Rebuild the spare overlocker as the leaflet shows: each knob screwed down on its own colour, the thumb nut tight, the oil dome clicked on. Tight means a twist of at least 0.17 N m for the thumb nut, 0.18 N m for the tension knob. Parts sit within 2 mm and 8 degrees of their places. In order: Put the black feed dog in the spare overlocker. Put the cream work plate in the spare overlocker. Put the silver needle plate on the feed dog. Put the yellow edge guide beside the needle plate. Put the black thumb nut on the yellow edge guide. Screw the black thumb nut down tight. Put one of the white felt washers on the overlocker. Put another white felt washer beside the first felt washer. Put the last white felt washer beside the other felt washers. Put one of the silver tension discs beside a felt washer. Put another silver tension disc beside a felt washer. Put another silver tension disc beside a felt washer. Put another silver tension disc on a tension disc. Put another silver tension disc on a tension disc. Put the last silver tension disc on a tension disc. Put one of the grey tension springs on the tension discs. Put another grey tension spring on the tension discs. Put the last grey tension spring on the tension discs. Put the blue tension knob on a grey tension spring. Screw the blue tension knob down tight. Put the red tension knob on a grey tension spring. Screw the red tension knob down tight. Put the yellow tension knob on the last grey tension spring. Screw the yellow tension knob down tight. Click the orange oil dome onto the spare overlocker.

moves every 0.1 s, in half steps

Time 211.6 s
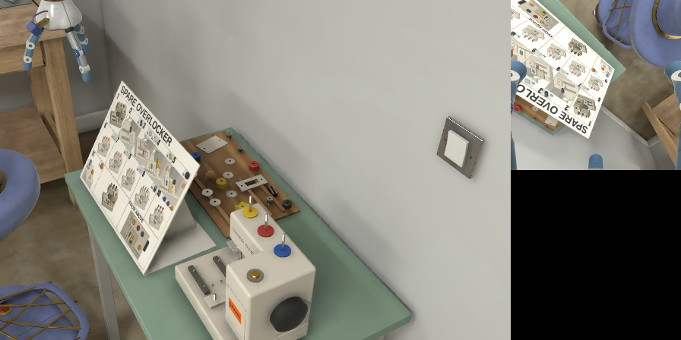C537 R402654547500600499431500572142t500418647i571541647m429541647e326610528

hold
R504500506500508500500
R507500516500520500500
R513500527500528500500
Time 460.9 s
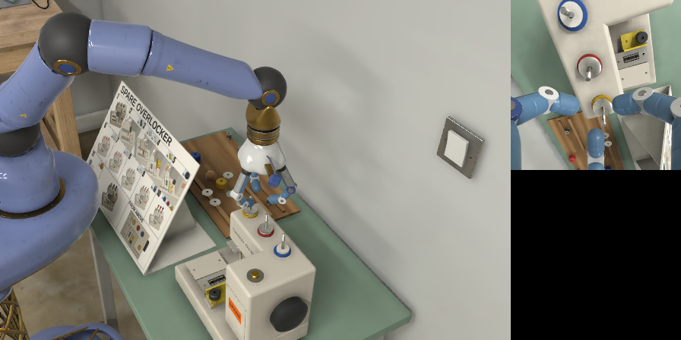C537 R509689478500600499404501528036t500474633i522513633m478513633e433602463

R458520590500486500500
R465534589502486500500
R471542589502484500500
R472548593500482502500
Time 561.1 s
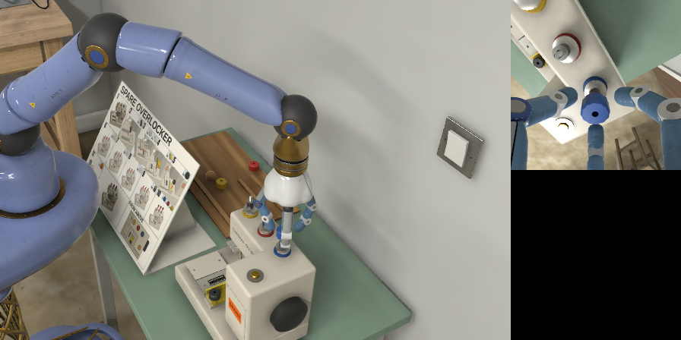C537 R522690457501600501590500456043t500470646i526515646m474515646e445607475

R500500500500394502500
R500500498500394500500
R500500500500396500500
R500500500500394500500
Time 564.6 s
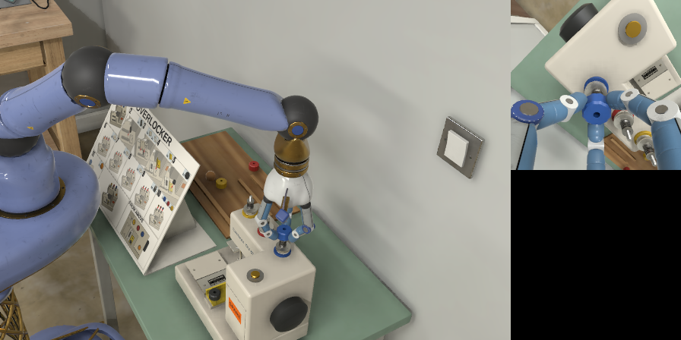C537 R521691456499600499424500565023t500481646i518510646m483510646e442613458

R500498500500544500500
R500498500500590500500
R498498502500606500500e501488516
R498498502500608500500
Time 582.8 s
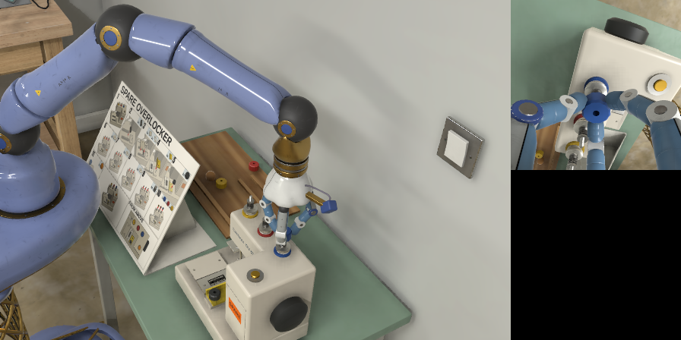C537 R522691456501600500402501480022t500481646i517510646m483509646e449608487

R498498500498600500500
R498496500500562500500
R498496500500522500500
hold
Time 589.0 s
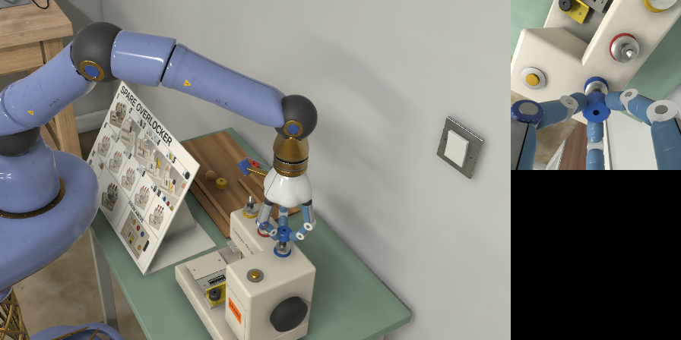C537 R521690457499600500590500543022t500482645i517509645m483509646e444608469

R500498502500602500500t500515492i479490488m522489487
R502498502500602500500m521489488e503498514
R502498502500602500500
R502498500500602498500t500515493
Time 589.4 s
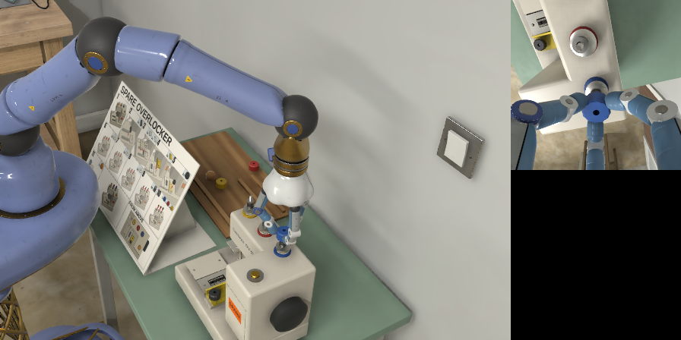C537 R522691457500600501594501466022t500482645i517509645m483509646e445608473

R500498500500602498500m522489487
R500500500500602500500
R500500500500602500500
R500500500500602500500t500513494i481493490m518490490
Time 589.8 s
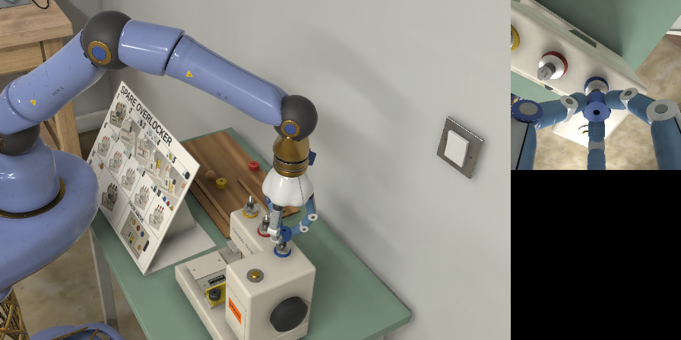C537 R522691457501600501544500410022t500482645i518508645m484510646e446607477

R502500500500602500500t500510496i484496493m514491493
R502500500500602500500i483497493m513490493
R502500500500604500500t500511495i481497492m514489492e503500514
R500500500500604500500t500512494i479496491m515487491
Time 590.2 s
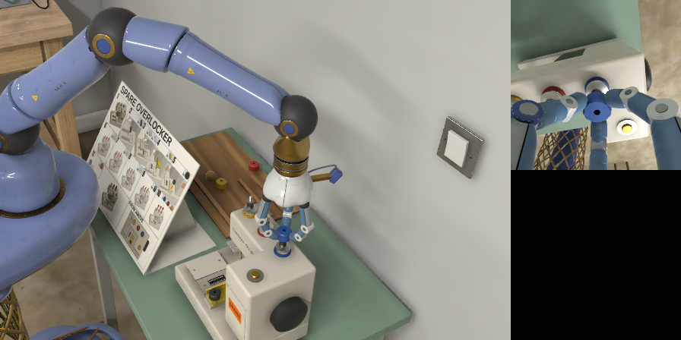C537 R522690456501600501468501405023t500481646i519507646m486513646e447607481

R500500498498602500500t500513493i477496489m515484489
R498500500498602500500t500514493m514481489
R498498502500596500500t500513494i479500491m511479491
R498498502500560500500i479502491m509477491
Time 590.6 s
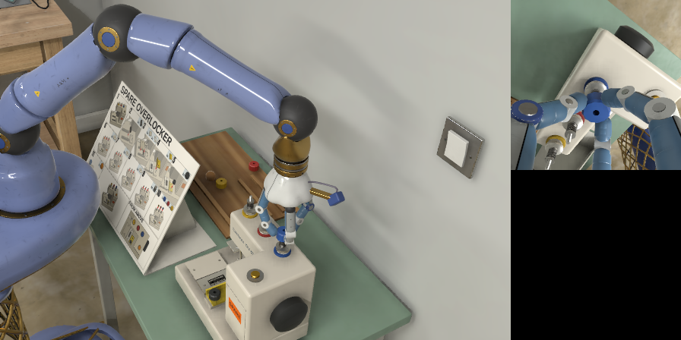C537 R522691456501600500414501449022t500481646i518505645m489516645e448608486

hold
R498498502500504500500i479505492m506475491
Rt501512494i479506492
Rt500509496i485501495m507483494
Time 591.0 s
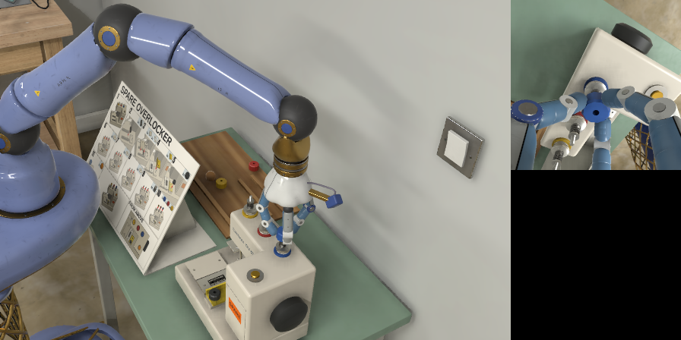C537 R522691456501600499412501453022t500481646i518505645m488515645e449608486

Rt500503499i495501499m502495499
R498498502500502500500t500499500i501500500m500501500
Ri501501500m499500500
Rt500499500m497500500
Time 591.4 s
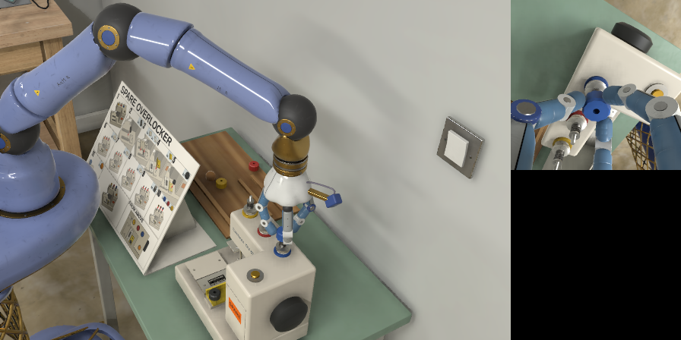C537 R522690456501600499412501453026t500479646i521505646m488517646e448607486

R500500500t500498500i500502500m497500500
Rt500494500i503505500m492502500
Rt500492500i506508500m490501501
Ri505508500m490499501
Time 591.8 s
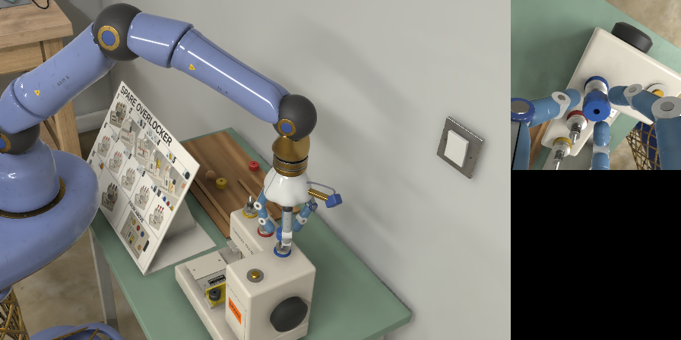C537 R522690456501600499411501454038t500472646i525511646m480518646e448608486

hold
Rm496498500
R500500500i500501500
hold
hold
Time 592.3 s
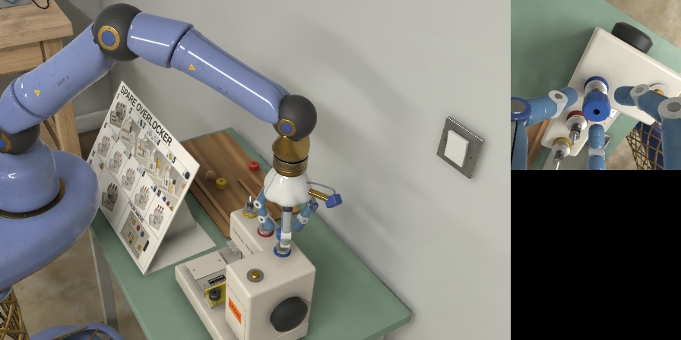C537 R522690456501600499411501453044t500471646i526514646m475516646e449608486

R498478502500498500500i500501500m500499500
R498458504500494500500t500505498i493497498m507495497
R500460510500484500500t500501500i499500500m501499500
R501472520500472500500t500503499i496498499m504497499
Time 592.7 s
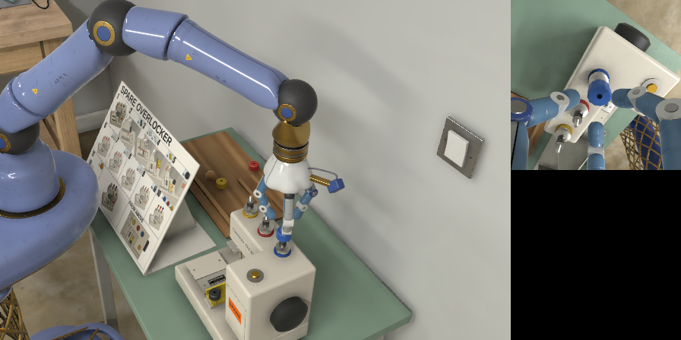C537 R522683458501600499416501446037t500473646i523514645m478513645e447606487

R501484530500466502500t500510497i488493495m512493495
R499492538500464502500t500501500i499499500m501499500
R498498544500462500500t500496502i504502502m495503502
R496502546500462500500
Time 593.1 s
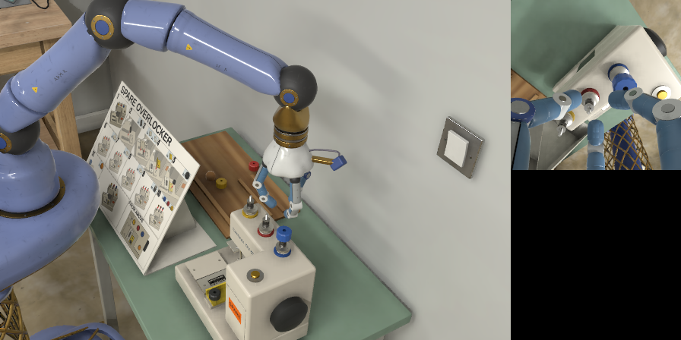C537 R522682466501600499435500424034t500474646i522512645m479512645e445604489

R496508550500464500500
R498514552500464500500
R496516554500462500500
R492516556500462500500e492492508
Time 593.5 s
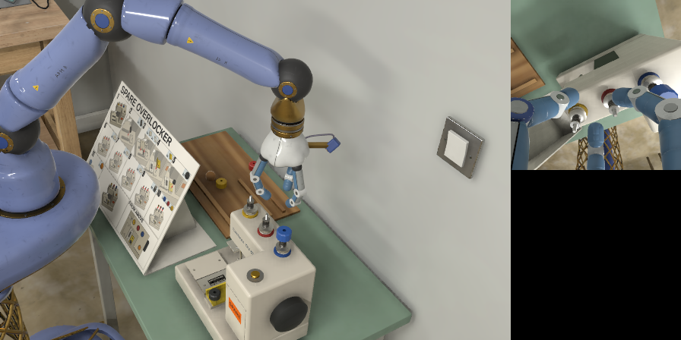C537 R521685478501600499459500409039t500472647i524514646m476514646e443602493

R494516558500464500500
R496520558502464500500
R496522560502464500500
R496520560500464500500
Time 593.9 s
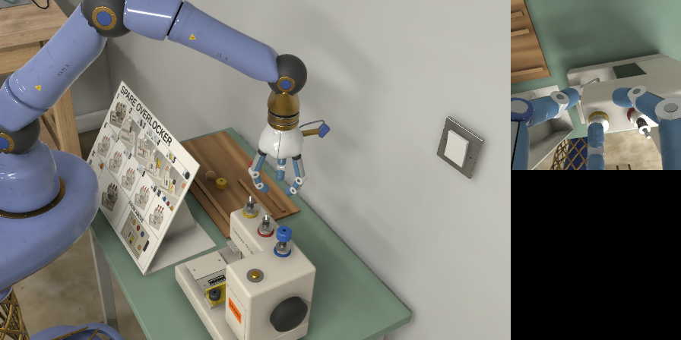C537 R520690491501600500486500401039t500472647i524514646m476514646e443601495

R494520562500462500500
R494522560500462500500
R496522560500464500500
R496524560500464500500
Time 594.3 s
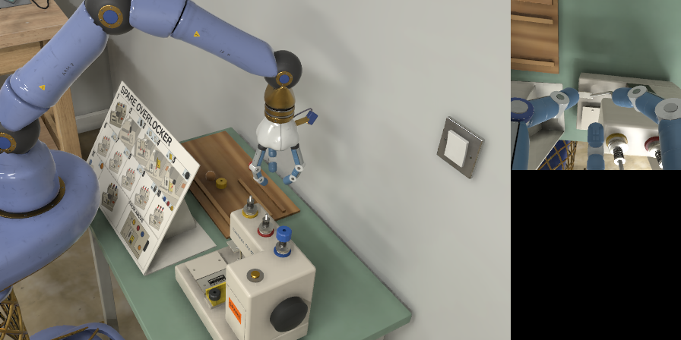C537 R519695505501600500514500401039t500472647i524514646m476514646e443602500

R496526560502464500500
R494528558502462500500
R492530558500464500500
R492530560500464500500
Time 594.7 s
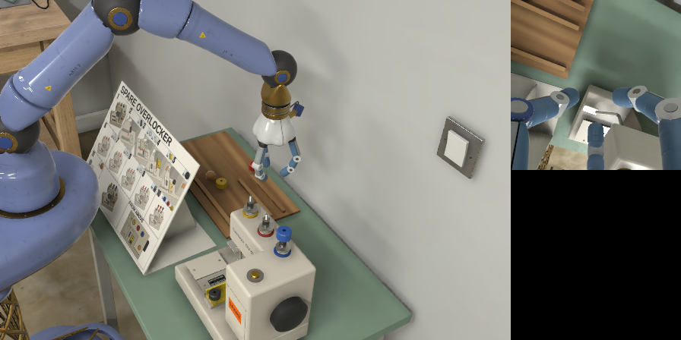C537 R518701518501600500542500409039t500472647i524514646m476514646e445604504

R492528562500462500500
R492524560500464500500
R492524562502464500500
R494524562502462500500
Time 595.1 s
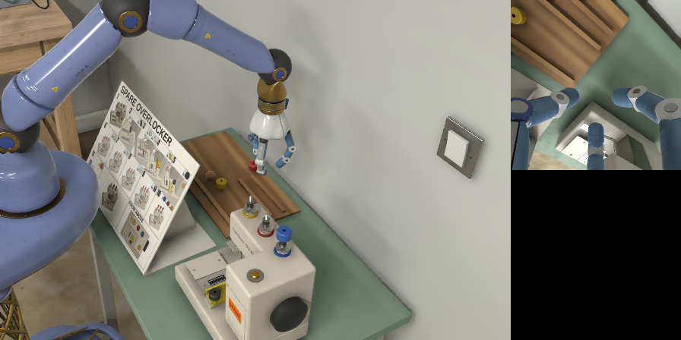C537 R516707532500600501566501424039t500472647i524514646m476514646e447607508

R494526562500462500500
R494526562500464498500
R492528560500464498500
R490530558500464500500
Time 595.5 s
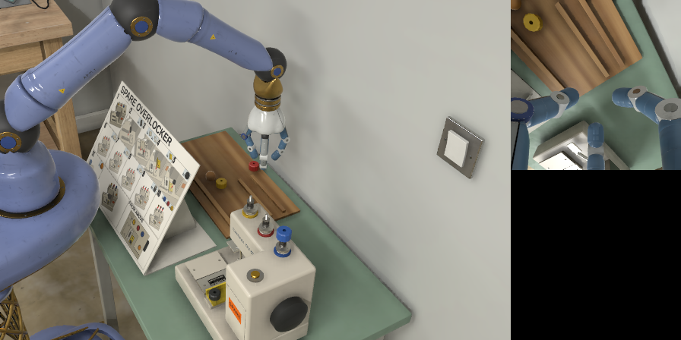C537 R515713546500600500584500446039t500472647i524514646m476514646e450611514

R492532560502462500500e515526517
R494530560502464500500e515528517
R494528558500464500500
R494526558500462500500
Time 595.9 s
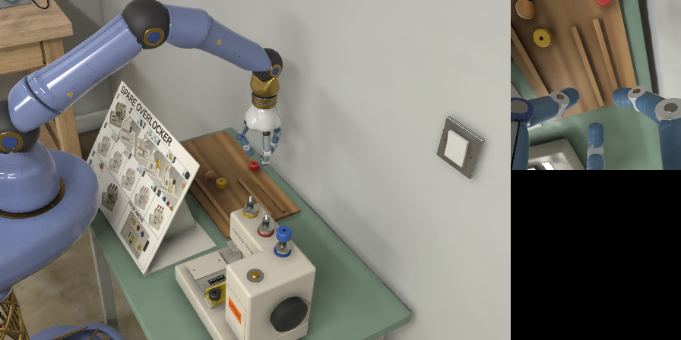C537 R513720559500600500596500472039t500472647i524514646m476514646e453618519

R494526554502462498500
R494528552502464498500
R492532554500464500500
R492534556500464500500
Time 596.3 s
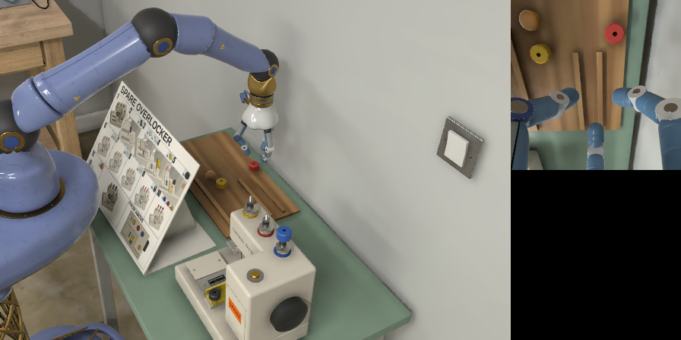C537 R512727571499600501600501500039t500472647i524514646m476514646e456625525

R492534554500464500500
R494532550502464498500
R496534546502462498500
R496534540500462500500
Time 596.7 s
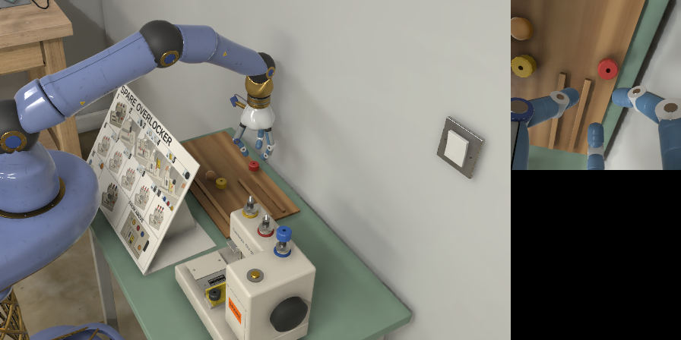C537 R510734582499600501596501529039t500472647i524514646m476514646e457634531

R497538534500464500500
R497540530502466498500
R497540520502472498500
R498536510500480500500
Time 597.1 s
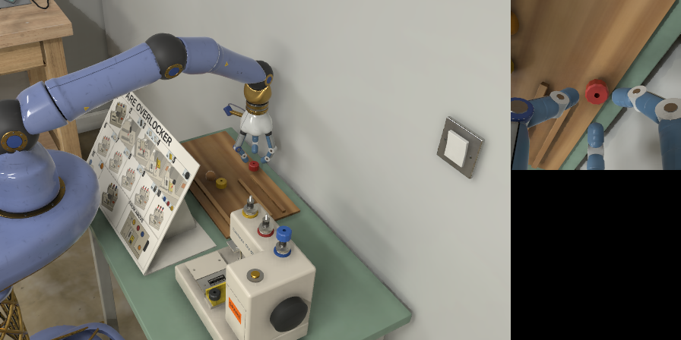C537 R510743587499600501586500550039t500472647i524514646m476514646e458643535

R500522504500488500500
R500506502
hold
R500500500
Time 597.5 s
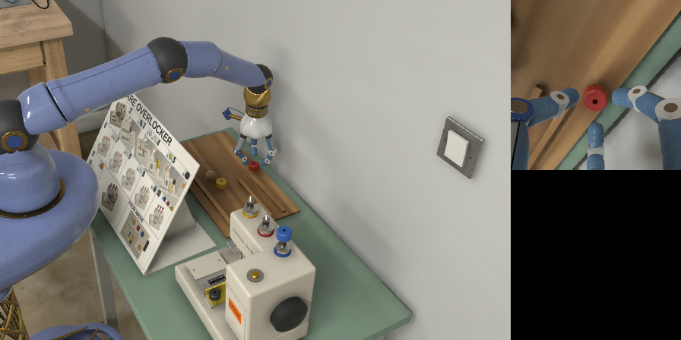C537 R510745588499600501585500553039t500472647i524514646m476514646e459645536

R500502500
R500514500
R500524500
R500522500
